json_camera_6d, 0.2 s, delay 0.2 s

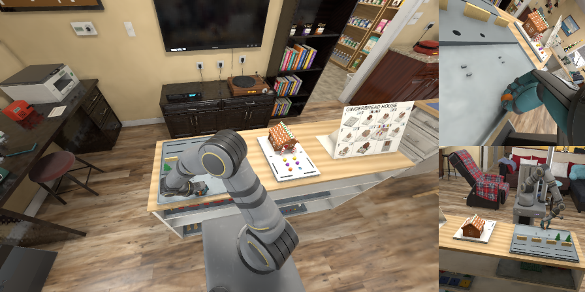R -92 226 716, 0 65 76, 91 -32 28, 11, tips 13 26 104, 20 49 106, 6 50 105. Base. Camera 1554, 0 -65 -76
{"arm": {"position": [-0.092, 0.226, 0.716], "rotation": [-0.420, -0.691, 0.589, 0.908, -0.316, 0.277], "gripper": 0.011, "thumb": [0.013, 0.026, 0.104], "index": [0.020, 0.049, 0.106], "middle": [0.006, 0.050, 0.105]}, "base": [0.000, 0.000, 0.000]}

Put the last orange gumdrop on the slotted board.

{"arm": {"position": [-0.093, 0.213, 0.700], "rotation": [-0.420, -0.691, 0.589, 0.908, -0.316, 0.276], "gripper": 0.000, "thumb": [0.014, 0.037, 0.102], "index": [0.019, 0.042, 0.104], "middle": [0.005, 0.046, 0.103]}, "base": [0.000, 0.000, 0.000]}
